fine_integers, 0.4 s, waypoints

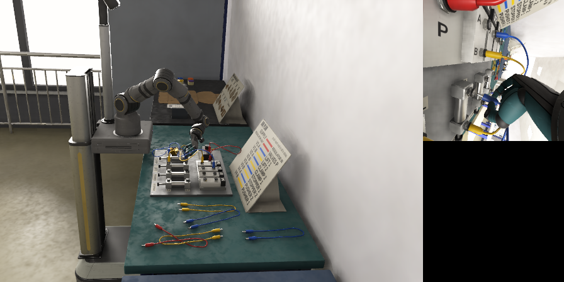R 345 -175 88, -72 -28 -64, 32 -95 6, 1, tips 14 29 90, 15 48 91, 6 38 52. Base. Camera 295 -1745 832, 11 92 -39, 99 -9 6
34479,-17525,8752,26541,3947,-12336,77,1370,2949,9000,1535,4777,9124,561,3795,5166,0,0,0

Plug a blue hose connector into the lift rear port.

34448,-17518,8459,26202,3673,-12641,0,1531,3830,8578,1660,3955,8682,560,3800,5249,9,-3,0
